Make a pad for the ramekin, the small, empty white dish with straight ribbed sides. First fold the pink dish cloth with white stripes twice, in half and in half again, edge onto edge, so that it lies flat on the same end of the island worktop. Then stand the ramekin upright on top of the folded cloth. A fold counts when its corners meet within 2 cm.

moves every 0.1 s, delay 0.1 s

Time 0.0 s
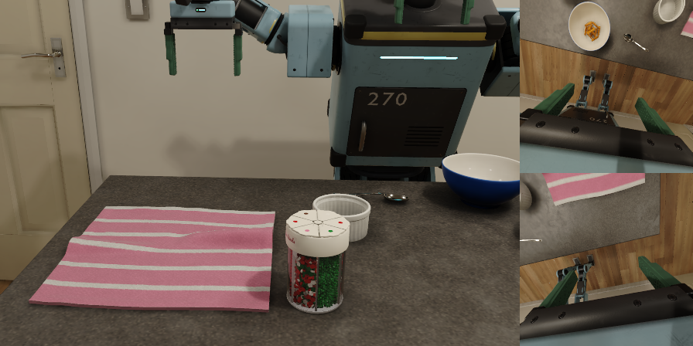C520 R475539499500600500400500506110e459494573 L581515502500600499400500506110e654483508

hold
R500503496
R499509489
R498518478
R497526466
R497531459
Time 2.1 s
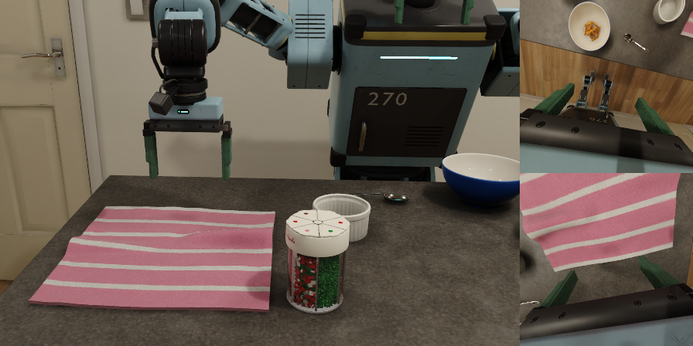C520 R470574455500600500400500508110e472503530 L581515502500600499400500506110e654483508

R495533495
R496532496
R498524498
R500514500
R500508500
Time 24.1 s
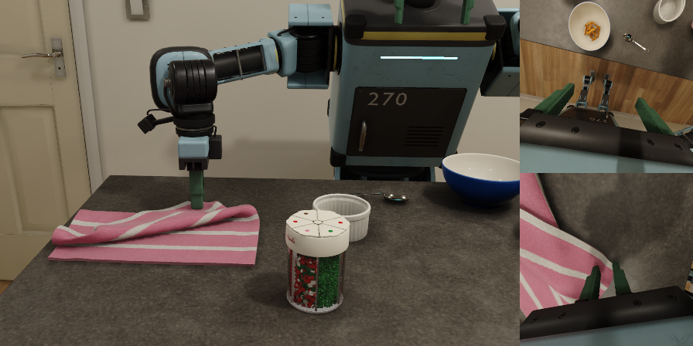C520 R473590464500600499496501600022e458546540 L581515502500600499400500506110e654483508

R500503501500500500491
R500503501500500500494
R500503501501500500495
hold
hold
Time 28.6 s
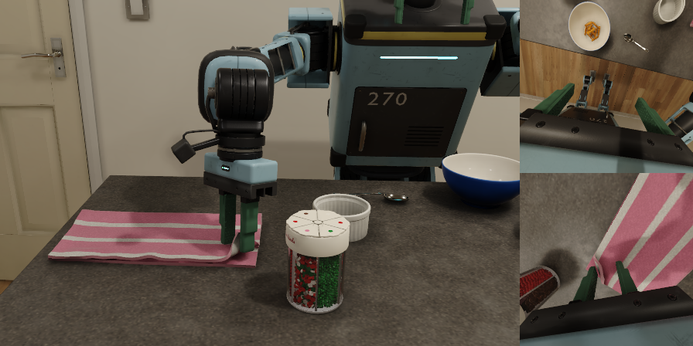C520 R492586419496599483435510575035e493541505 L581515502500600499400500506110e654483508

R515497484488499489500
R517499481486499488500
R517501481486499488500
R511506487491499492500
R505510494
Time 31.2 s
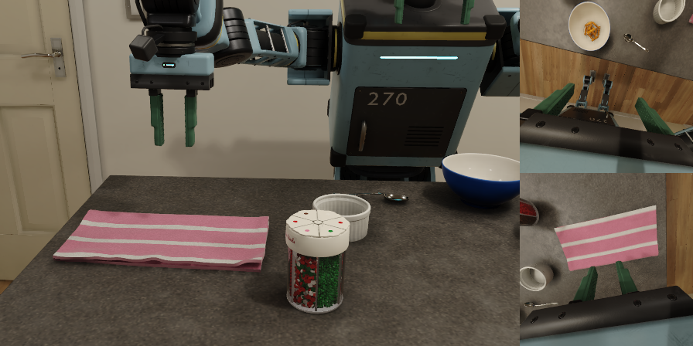C520 R469553436498600494400498505035e484524512 L581515502500600499400500506110e654483508

R492507499498500500500e492501506
R482516498495501500500
R469527497492501500500
R460535495490501500500
R456538494489501500500
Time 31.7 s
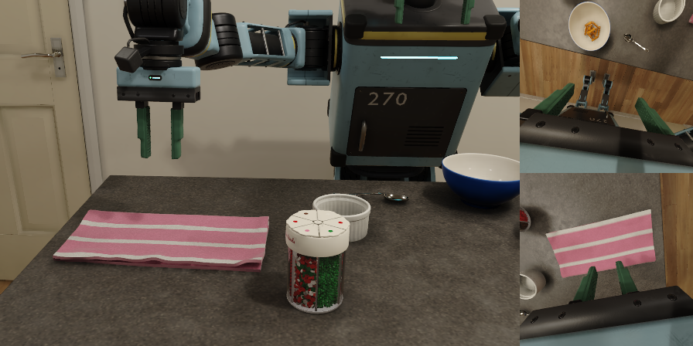C520 R462559436497599487400498506035e478527515 L581515502500600499400500506110e654483508

R457537494488501500500
R457537495488501500500
R459536495489501500500
R468533496492501500500
R481528497495501500500
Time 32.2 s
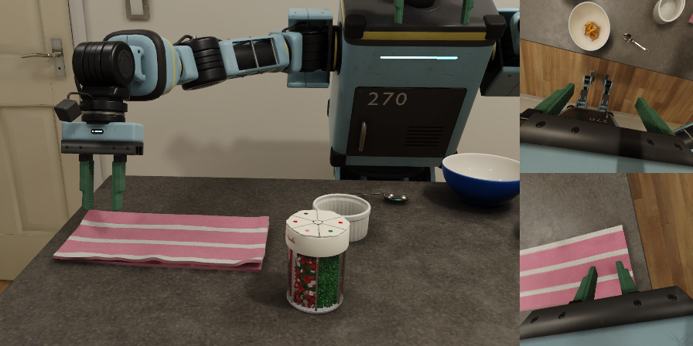C520 R439580433497594467400500508035e471538521 L581515502500600499400500506110e654483508

R492520498
R497512500
R499506500
R499505500500500500500
hold
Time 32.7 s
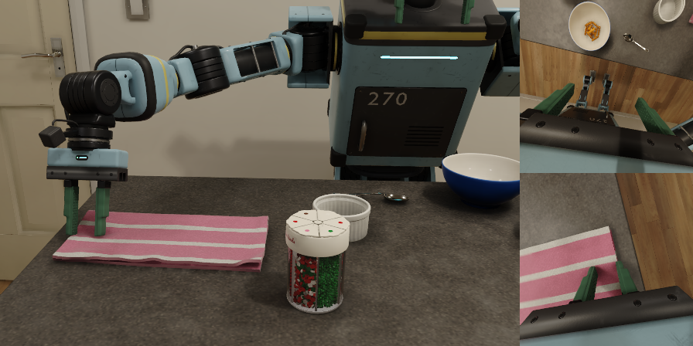C520 R434588432497593463400500508035e472542520 L581515502500600499400500506110e654483508

hold
R499504500501500500490
R499504500501500500490
R499504500500500500490
R500503500500500500490
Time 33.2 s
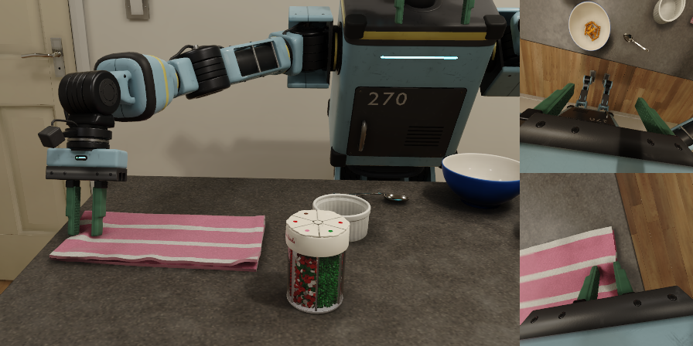C520 R433588432497593462400500508025e472542520 L581516502500600499400500506110e654483508

R500504500501500500490
R501503500501500500493
R505497500501500501493
R511489500503501501500
R522477498505501501500
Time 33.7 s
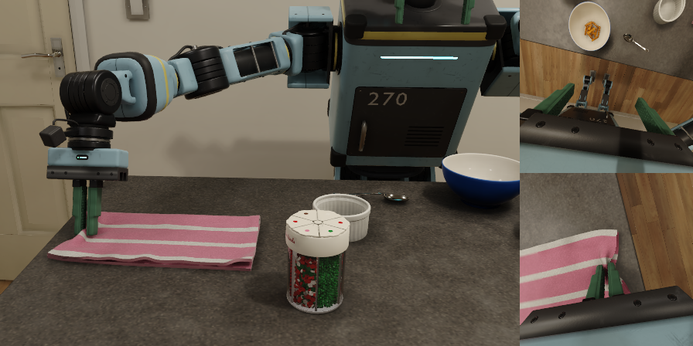C520 R434588432497593463400500508008e471542521 L581516502500600499400500506110e654483508

R533468497506500501500
R539464497506500502500e504482495
R539465497507500502500e510479491
R537466497507500501500
R536467497507500501500
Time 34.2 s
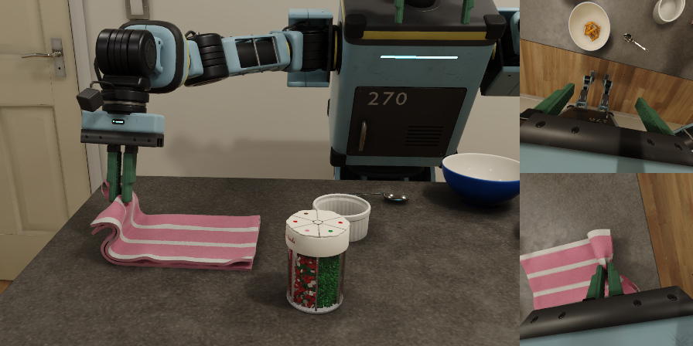C520 R450572431493596473401496509008e473534519 L581515502500600499400500506110e654483508

R529474498506501501500
R520483499504501501500
R509492500
hold
hold
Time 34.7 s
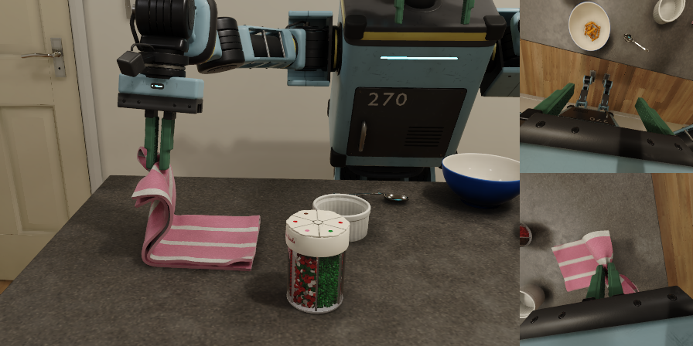C520 R464560430491598481401493510008e480528514 L581515502500600499400500506110e654483508

hold
hold
R500500500
hold
hold
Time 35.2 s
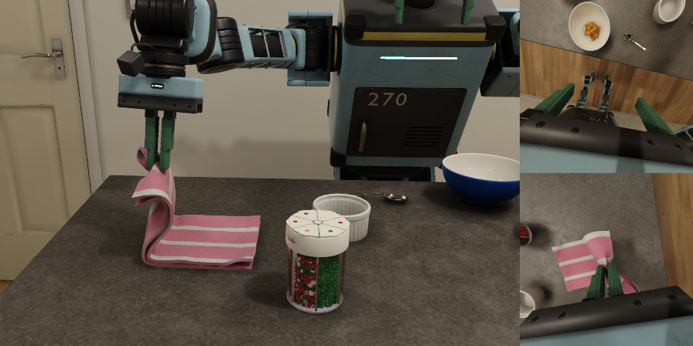C520 R463560430491598481401493510008e480528514 L581515502500600499400500506110e654483508

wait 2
R507506499502499499500
R516513498503499499500
R528522497504500498500
R537529497506500497500
R540531497507500497500
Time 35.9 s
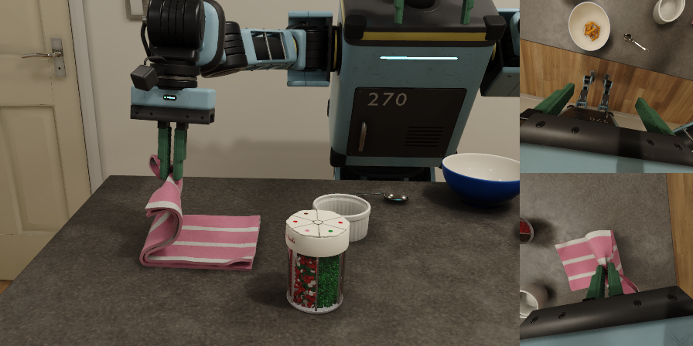C520 R470565429493599485401495509008e482530512 L581515502500600499400500506110e654483508

R537529497506500497500
R531526498505500497500
R525522498504500498500
R517516499503500498500
R511511500502500499500
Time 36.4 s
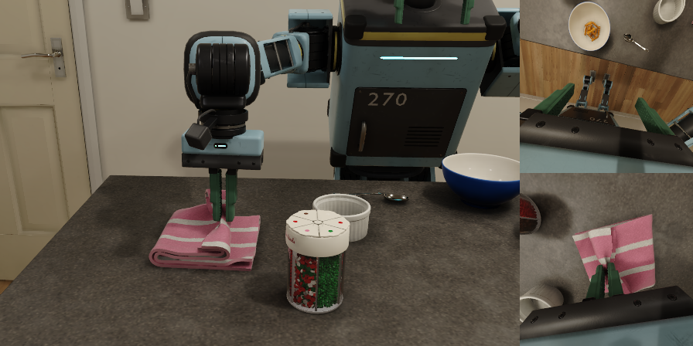C520 R488580427498600495400498508008e491537506 L581515502500600499400500506110e654483508

R505505500
hold
hold
R500500500
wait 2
R500500500500500500526
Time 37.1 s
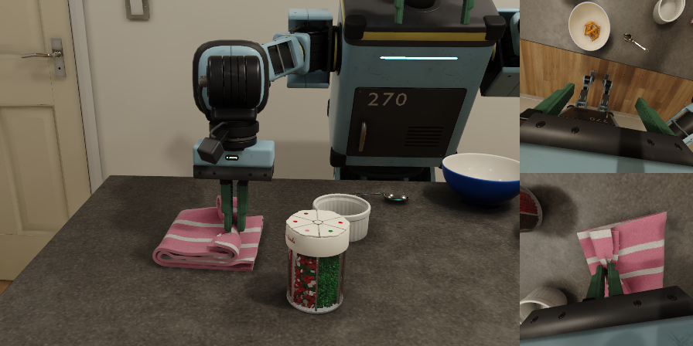C520 R491583427499600496400499508008e492539505 L581515502500600499400500506110e654483508

hold
hold
hold
R501500500
R507497499
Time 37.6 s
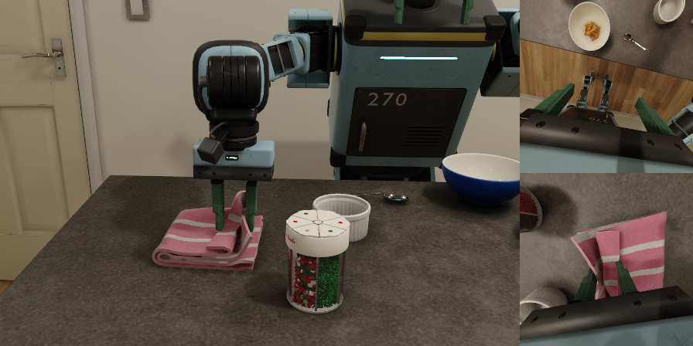C520 R491583427499600496400499508034e492539505 L581515502500600499400500506110e654483508

R513493500
R517488502501500499500e501493501
R516485508
R505483523502500499500
R493486536503500499500
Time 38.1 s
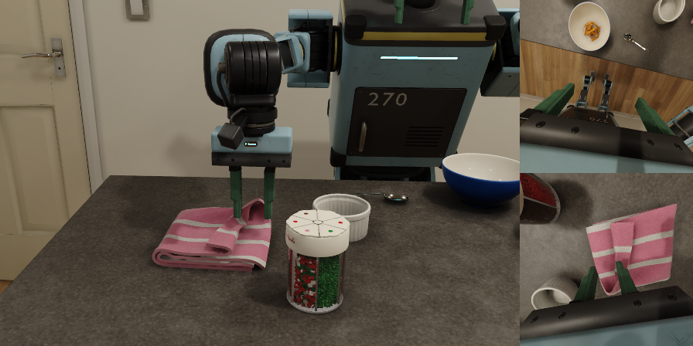C520 R498577429499600498400500508034e492537506 L581516502500600499400500507110e654483508

R487498534
R489511524501500500500
R494519512
R499522504
R500520501
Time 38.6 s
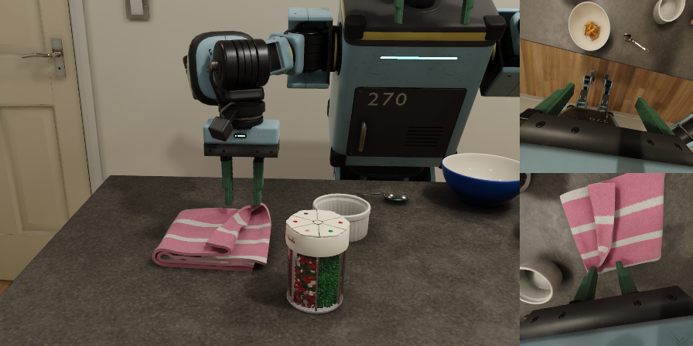C520 R494580442500600500400500508034e477541516 L581516502500600499400500506110e654483508

R500516500
R500509500
hold
hold
hold
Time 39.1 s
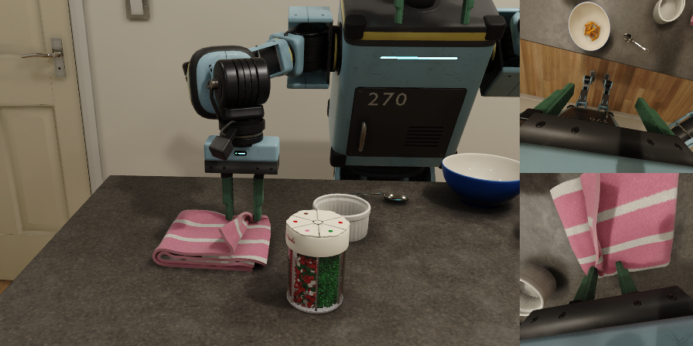C520 R494586442500600500400500508034e476544516 L581515502500600499400500506110e654483508

hold
hold
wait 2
R500491500
R500480499e501488498
R499468494498500500500e503481496
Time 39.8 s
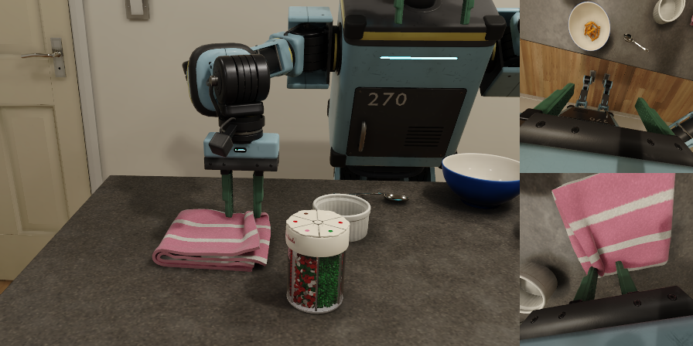C520 R494583442500600500400500508034e476544516 L581516502500600499400500506110e654483508

R497461489496500501500
R494460480493500502500
R491464471491500503500
R490466466490500503500
R490467467489500503500
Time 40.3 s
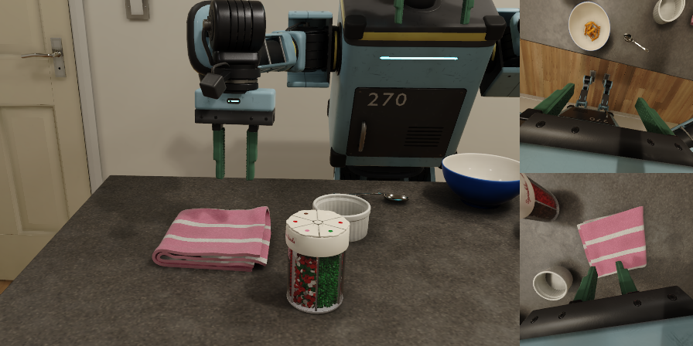C520 R491564432497599489400498509034e481533512 L581515502500600499400500506110e654483508

R492472473490500502500
R494481481493500502500
R497491490
R499497496
hold
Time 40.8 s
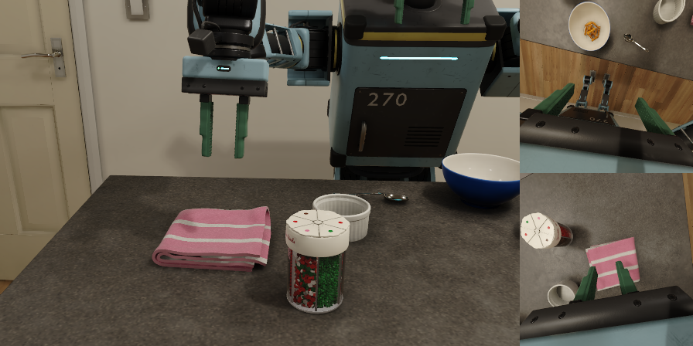C520 R488553422494597477400496509034e490525507 L581515502500600499400500506110e654483508

hold
R502510502502500500494
R504522505505500499500
R508537508508500498500
R510546510510500497500
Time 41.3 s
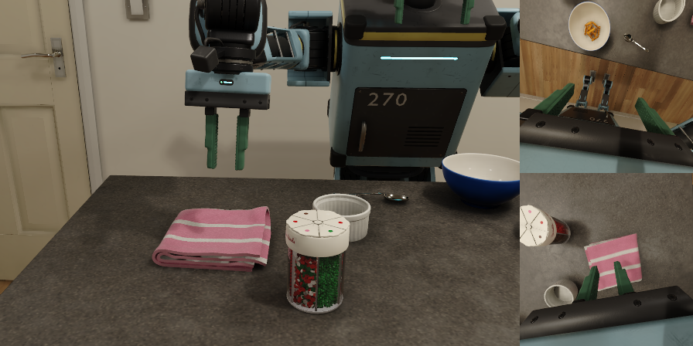C520 R489559423495598482400496509028e490527507 L581515502500600499400500506110e654483508

R511551511511500497500e505520495
R511547510510500497500
R508540508508500498500
R505532505505500499500
R502520502502500499500
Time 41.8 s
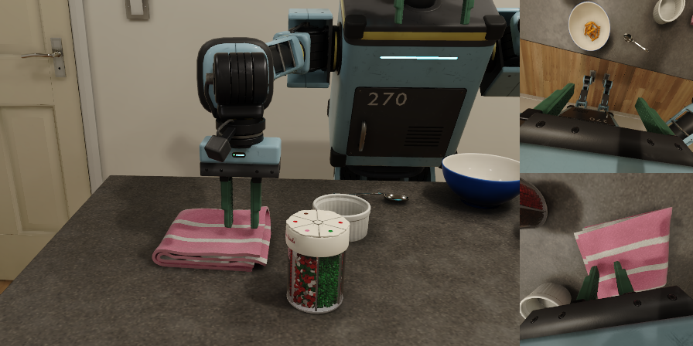C520 R494583428499600499400499508028e493538505 L581516502500600499400500506110e654483508

R500512501
R500505501
hold
hold
hold
R500503500501500500490
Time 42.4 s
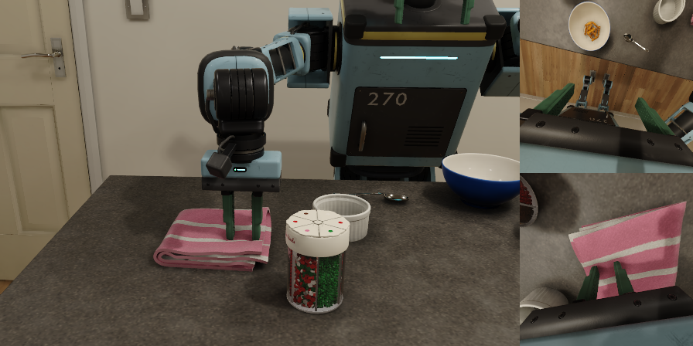C520 R494587428500600499400500508028e493541505 L581516502500600499400500506110e654483508

R500503500501500500490
R500503500500500500490
R499503500500500500491
R499503501500500500491
R499503500500500500495
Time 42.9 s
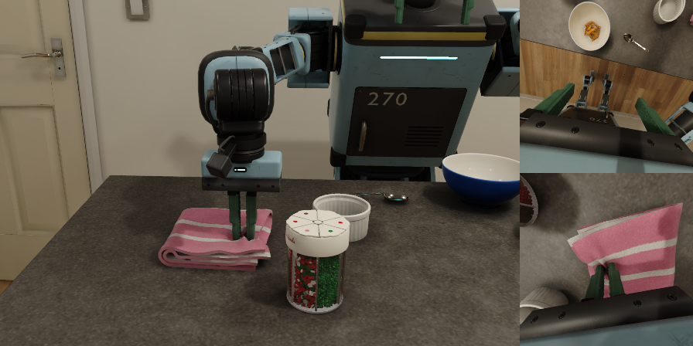C520 R494587428500600500400500508009e493541505 L581515502500600499400500506110e654483508

hold
hold
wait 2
R499504500501500500490
hold
R499503500
